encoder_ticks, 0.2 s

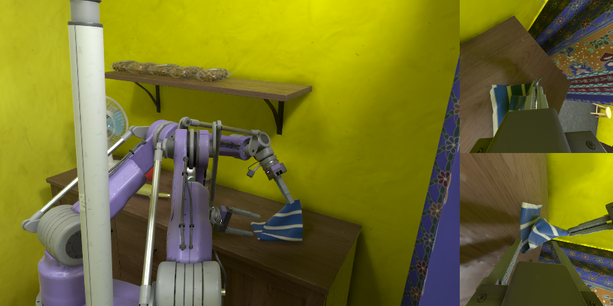R joints -38 54 154 -74 82 1, 536 -16 848, 67 -67 -33, 23 -23 94, 61. L joints -11 56 103 39 86 -32, 639 -107 928, -10 -63 -77, -61 -57 55, 3. Torso joints 327. Camera -427 -512 1508, 80 50 -34, 53 -85 2
1615,2667,3798,1206,2985,2063,61,1922,2685,3219,2495,3021,1685,3,327

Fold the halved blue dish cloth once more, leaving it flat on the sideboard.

1615,2667,3798,1206,2985,2062,62,1922,2685,3219,2495,3021,1684,4,327
